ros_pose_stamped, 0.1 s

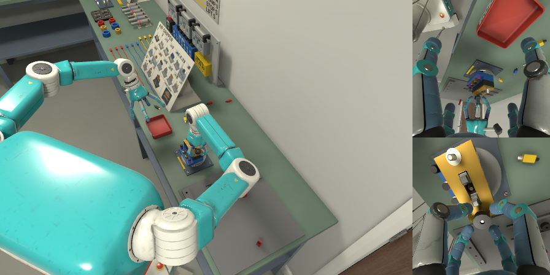R 501 -130 109, 0 0 -100, -29 -96 0, 36, tips 0 -24 122, 25 0 123, 0 25 123, -25 0 122. L 567 137 168, -8 -44 -90, 81 49 -32, 126, tips 0 73 123, 73 0 123, 0 -73 123, -73 0 123. Base. Camera -145 -409 1057, 59 22 -77, 39 -92 3
right_pose: {position: {x: 0.5007, y: -0.1296, z: 0.1092}, orientation: {x: -0.989, y: 0.149, z: 0.000, w: 0.000}}
right_gripper: {position: 0.0363}
right_thumb: {thumb_x: 0.0000, thumb_y: -0.0244, thumb_z: 0.1223}
right_index: {index_x: 0.0246, index_y: 0.0000, index_z: 0.1226}
right_middle: {middle_x: 0.0000, middle_y: 0.0253, middle_z: 0.1227}
right_ring: {ring_x: -0.0248, ring_y: 0.0000, ring_z: 0.1224}
left_pose: {position: {x: 0.5670, y: 0.1368, z: 0.1677}, orientation: {x: 0.454, y: 0.861, z: -0.218, w: 0.066}}
left_gripper: {position: 0.1261}
left_thumb: {thumb_x: 0.0000, thumb_y: 0.0727, thumb_z: 0.1231}
left_index: {index_x: 0.0728, index_y: 0.0000, index_z: 0.1231}
left_middle: {middle_x: 0.0000, middle_y: -0.0728, middle_z: 0.1231}
left_ring: {ring_x: -0.0728, ring_y: 0.0000, ring_z: 0.1231}
base: {forward: 0.0000, left: 0.0000, turn_left: 0.000}

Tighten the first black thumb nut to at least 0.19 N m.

right_pose: {position: {x: 0.5011, y: -0.1303, z: 0.1085}, orientation: {x: -0.989, y: 0.148, z: 0.000, w: 0.000}}
right_gripper: {position: 0.0402}
right_thumb: {thumb_x: 0.0000, thumb_y: -0.0262, thumb_z: 0.1229}
right_index: {index_x: 0.0257, index_y: 0.0000, index_z: 0.1227}
right_middle: {middle_x: 0.0000, middle_y: 0.0266, middle_z: 0.1226}
right_ring: {ring_x: -0.0266, ring_y: 0.0000, ring_z: 0.1234}
left_pose: {position: {x: 0.5671, y: 0.1368, z: 0.1677}, orientation: {x: 0.454, y: 0.862, z: -0.218, w: 0.066}}
base: {forward: 0.0000, left: -0.0001, turn_left: 0.000}
